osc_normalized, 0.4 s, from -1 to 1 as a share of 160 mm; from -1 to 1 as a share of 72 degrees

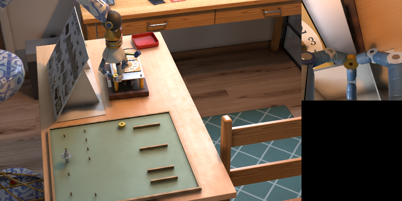R 579 -26 87, 0 0 -100, -73 -68 0, 19, tips 0 -18 132, 14 9 132, -15 8 132. Base. Camera 428 -1663 1183, 14 79 -59, 98 -19 -2

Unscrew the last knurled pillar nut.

[-0.001, 0.001, -0.004, -0.003, 0.002, 0.715, 0.95, 0.000, 0.010, -0.006, -0.018, -0.011, -0.010, 0.018, -0.013, -0.010, 0.000, 0.000, 0.000]
